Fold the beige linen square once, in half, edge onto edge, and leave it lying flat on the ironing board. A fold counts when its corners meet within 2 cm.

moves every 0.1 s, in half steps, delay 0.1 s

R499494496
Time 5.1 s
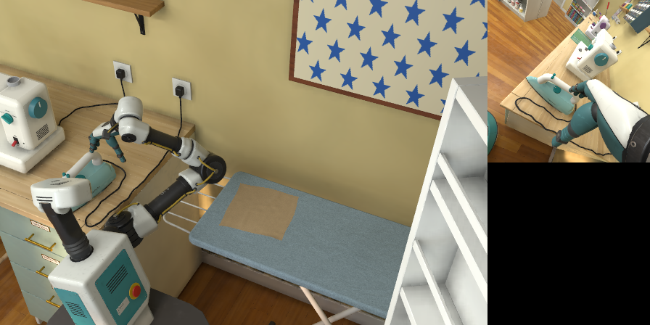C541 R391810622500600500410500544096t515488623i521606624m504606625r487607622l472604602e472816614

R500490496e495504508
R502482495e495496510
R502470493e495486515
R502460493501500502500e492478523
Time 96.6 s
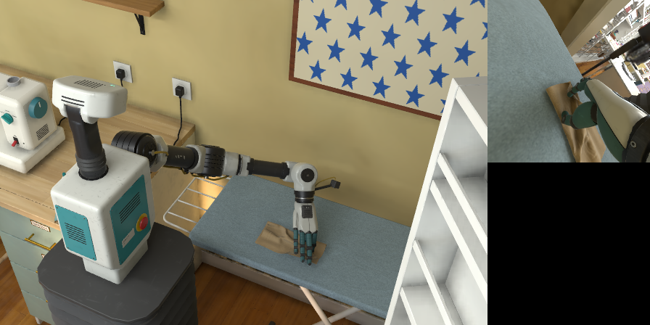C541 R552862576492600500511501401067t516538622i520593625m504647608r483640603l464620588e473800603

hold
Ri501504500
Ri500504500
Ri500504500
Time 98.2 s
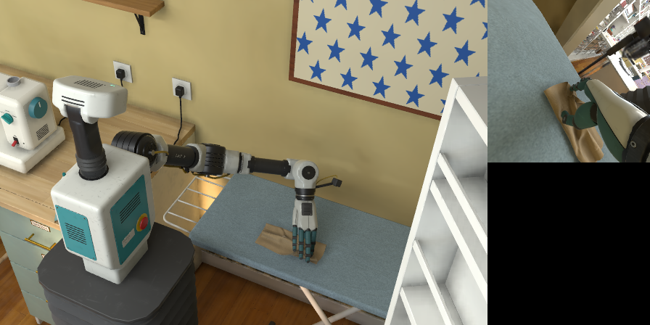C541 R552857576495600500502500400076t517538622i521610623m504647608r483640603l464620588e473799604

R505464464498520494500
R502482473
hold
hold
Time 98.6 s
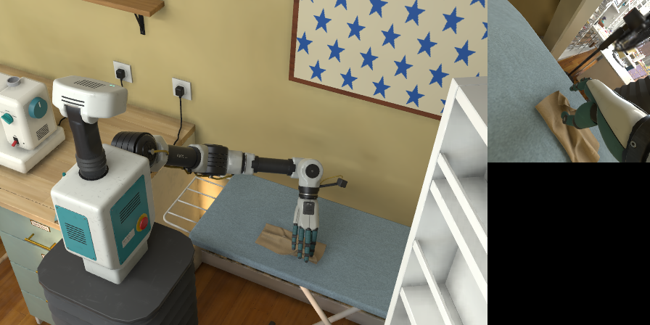C541 R553853571497600500493500400077t516537623i521610622m504647608r483640603l464620588e475799602

R496492491499506498500
R499490481500512496500
R501488476500516496500
R501488480501514497500t500499500
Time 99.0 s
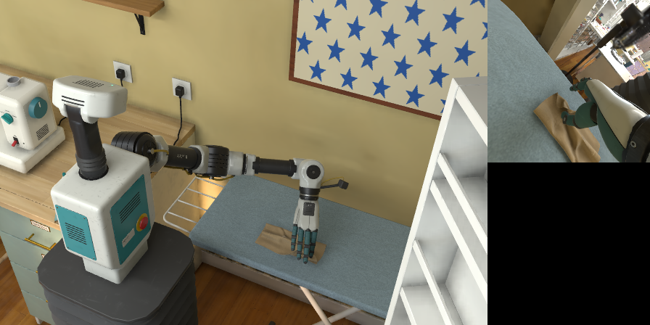C541 R553852568499600500486500401077t516537623i521610622m504647608r483640603l464620588e477799600

R498492488501508497500
hold
R496496500500500500500
hold
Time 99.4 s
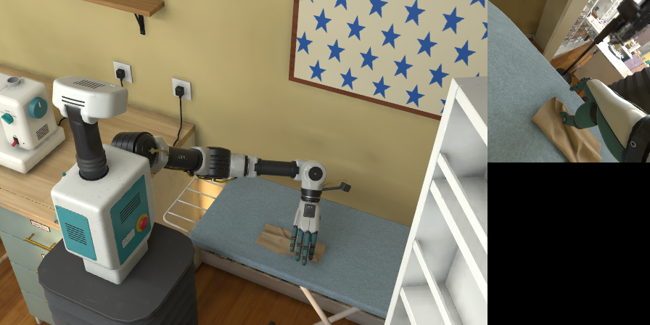C541 R553852567500600500482500402078t516536623i521610623m504647608r483640603l464620588e477799599

R497496499t500501500
hold
hold
R496496500t499487501i500494502
Rt499491501i500485504
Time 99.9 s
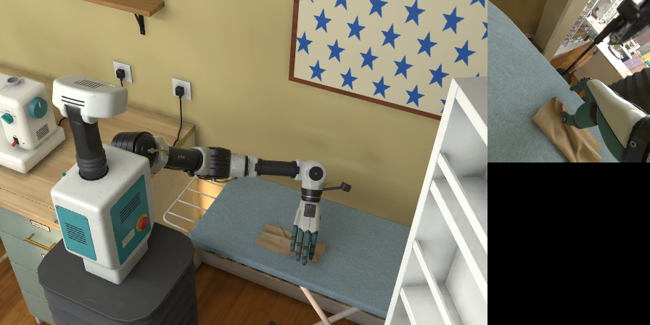C541 R554852566500600500482500402078t516535624i521609623m504647608r483640603l464620588e478799599

Ri502485504
Rt500498500i503485503
Rt500499500i502485502
Ri501485501
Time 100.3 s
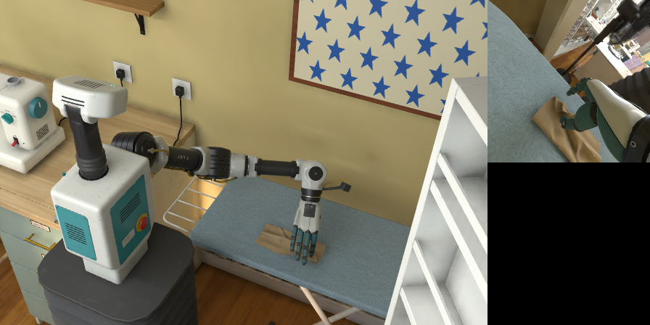C541 R553852567500600500482500402076t515527624i524589628m504647608r483640603l464620588e478799599

Rt500501500i499485500
Ri499485499
Ri499485498
Ri499485497
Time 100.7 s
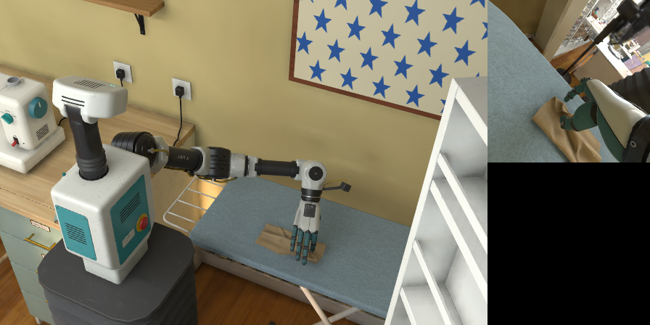C541 R553852567500600500482500402066t515528624i523570627m504647608r483640603l464620588e478799599

Ri499487497
Ri499489497
Ri499490498
R496502495499500496500t500501499i499490497
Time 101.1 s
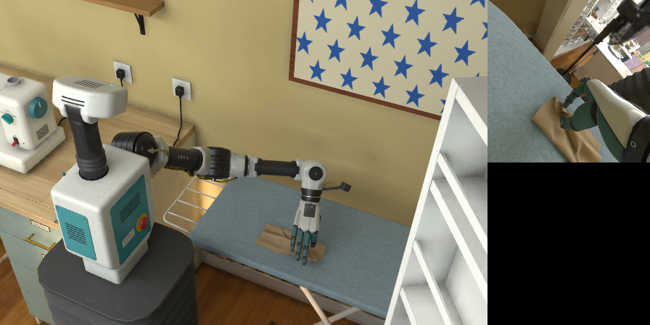C541 R553852567500600500482500402058t515528624i521555623m504647608r483640603l464620588e478799599

R494516490498502488500
R490524487497502482500
R491522488496502480500
R493512492498502484500t500499501
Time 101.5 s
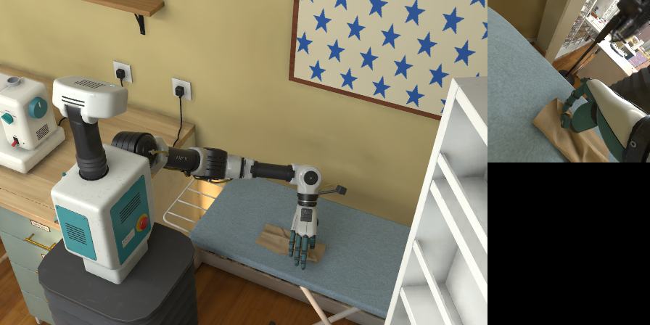C541 R553856564510599498481500402053t515529623i521548621m504647608r483640603l464620588e473802601

R494504496t500498501
hold
hold
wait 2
R497498499
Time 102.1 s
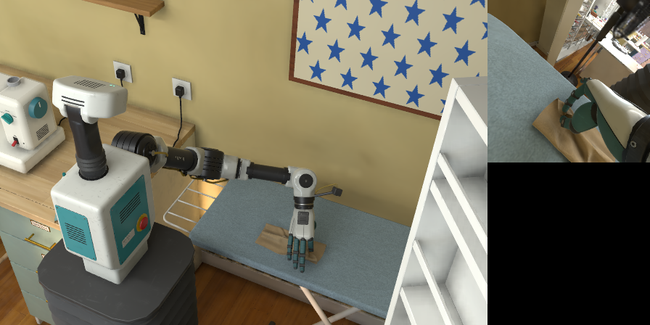C541 R553857564514599497481500402055t515527624i521548621m504647608r483640603l464620588e472802602

R498506501
R498514501
R498516501
R498514501
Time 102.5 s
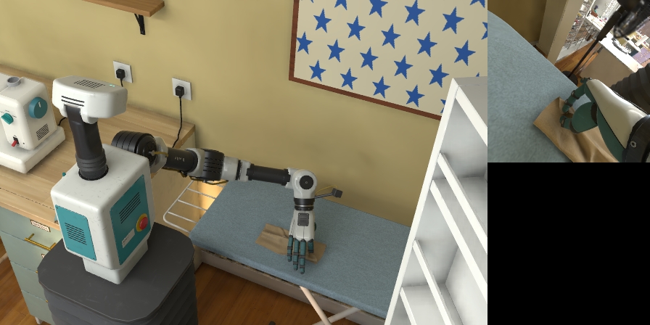C541 R553860564514599497481500402055t515527624i521548621m504647608r483640603l464620588e472803601

R497512499
R496510500
R496508500
R496508500
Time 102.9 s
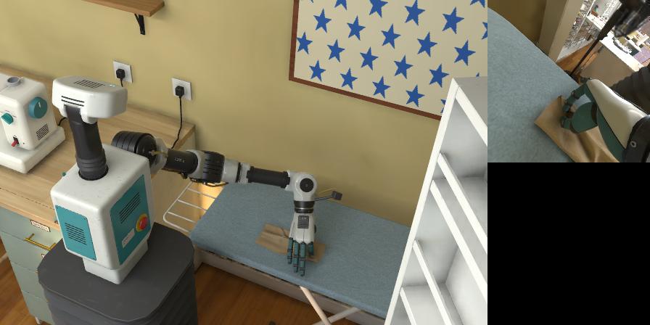C541 R553862564514599497481500402055t515527624i521548621m504647608r483640603l464620588e472804600

hold
R496506500
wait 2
Ri500509502
Ri499509502
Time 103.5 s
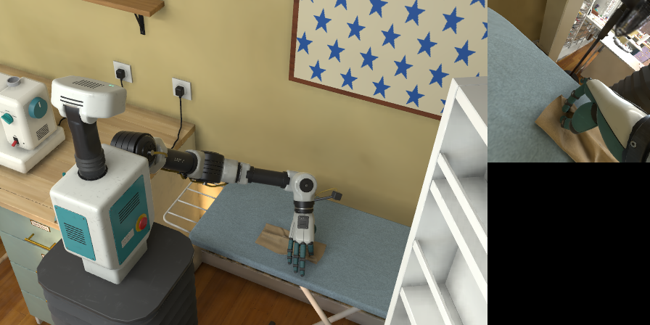C541 R553862564514599498481501402055t515527624i521548621m504647608r483640603l464620588e472804600

Ri499512504
Ri499513503
Ri500513503
Ri500511502
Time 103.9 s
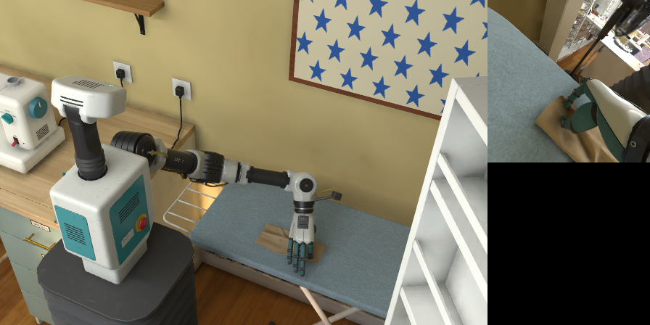C541 R553862564514599498481501402062t515527624i520561625m504647608r483640603l464620588e472804600

Ri501512502
Ri501512501
Ri500512501
Ri500512501
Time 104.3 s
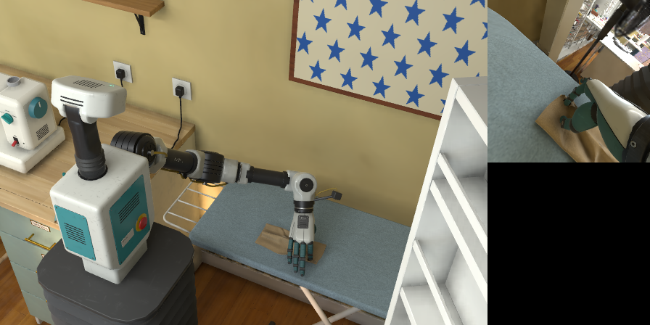C541 R553862565514599497481500402065t515527624i520568626m504647608r483640603l464620588e472804600

Rt500501500i500513501
Ri500513501
Ri501513500
Ri501512500
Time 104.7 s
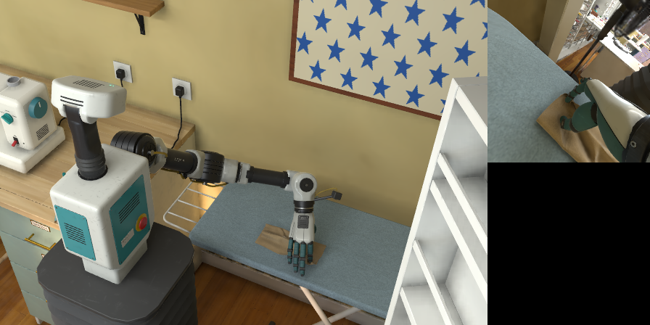C541 R553862565514599497481500402070t514528624i520578626m504647608r483640603l464620588e472804600

R495506498t501502500i501511499
hold
Rt501502499
hold
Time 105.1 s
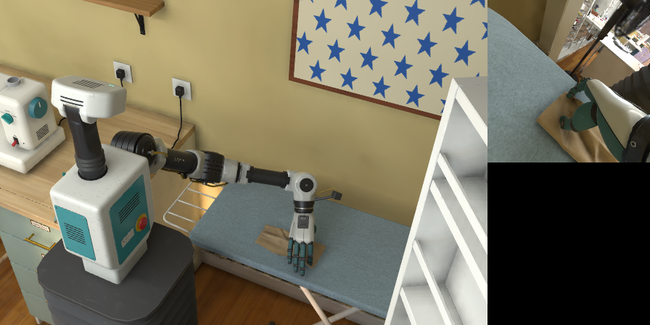C541 R553862565514599498481500402076t515527624i521589626m504647608r483640603l464620588e472804600

hold
Rt501503499
hold
hold
hold
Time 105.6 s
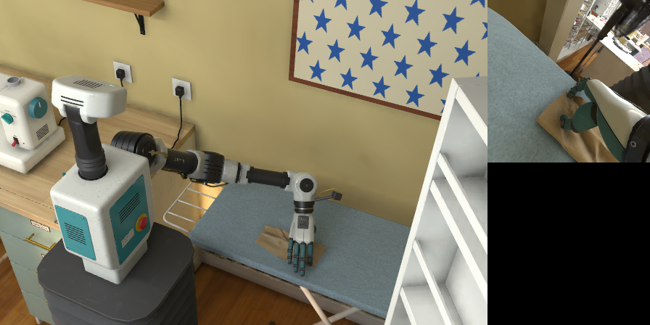C541 R553862564514599497481499402073t516530622i521589625m504647608r483640603l464620588e472804599

hold
Ri499502501
Ri500515498
Ri501515498
Rt500500501i501515497
Ri501514496
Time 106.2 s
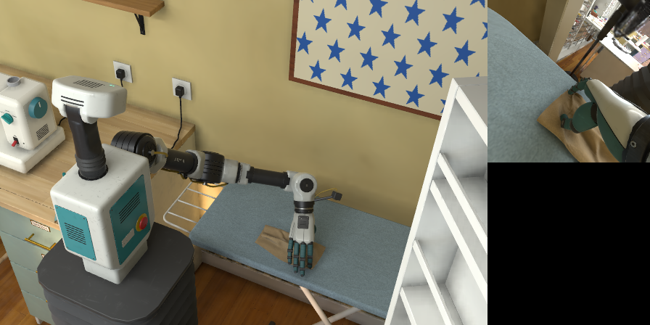C541 R553862564514599497481500402079t516530622i522602624m504647608r483640603l464620588e472804599

R496502500i501514495
Ri501514494
Rt499501499i501514493
Rt496497499i501511494
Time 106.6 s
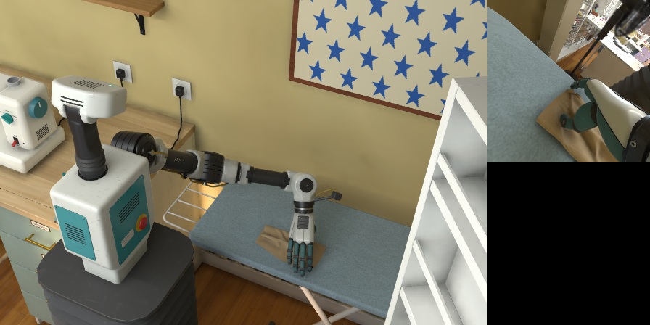C541 R553862564514599498481500402087t515531623i523620617m504647608r483640603l464620588e472804599

Ri501508495
hold
hold
hold
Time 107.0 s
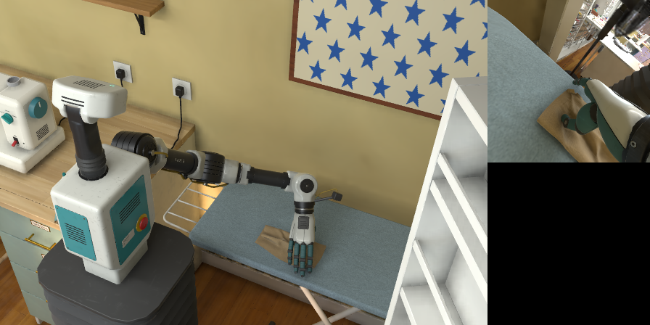C541 R554863564514599497481500402092t514531621i524627612m504647608r483640603l464620588e472804599

R494500500498500501500
R494498502494500502500
R495496504492498501500
R498496507490498502500
R502498510492500501500
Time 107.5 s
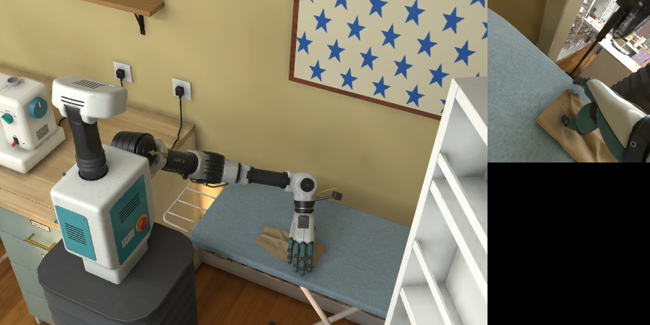C541 R554862564513599493481496402092t513530621i524628612m504647608r483640603l464620588e472804599

R503498514
R503498514
R502498512
R501498508
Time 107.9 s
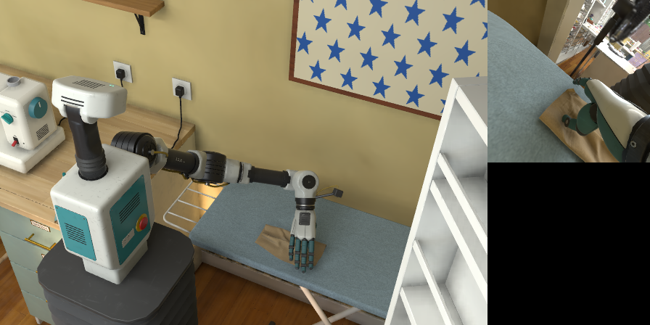C541 R555862567513599490481493402092t512531621i524628612m504647608r483640603l464620588e474803598

hold
hold
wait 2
R499498503
R502498506
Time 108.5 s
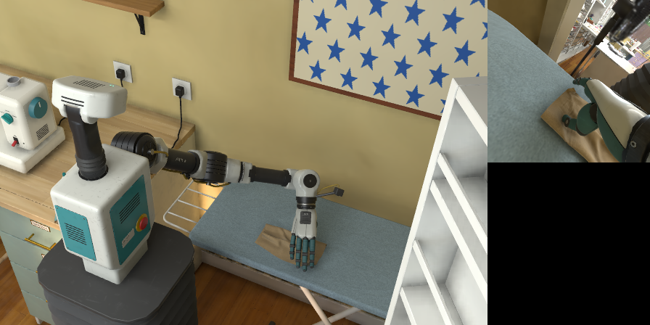C541 R555862568513599491481493402092t512531621i524628612m504647608r483640603l464620588e475803598

R504498509
R507498512
R508498514
R507498512
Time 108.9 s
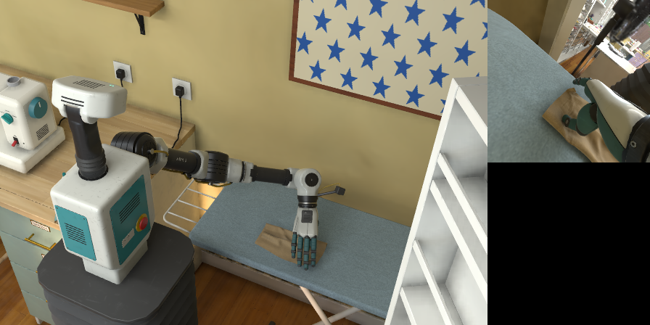C541 R557862570513599490481493402092t511531621i524628612m504647608r483640603l464620588e477801597

R504498509t501497501
hold
hold
hold
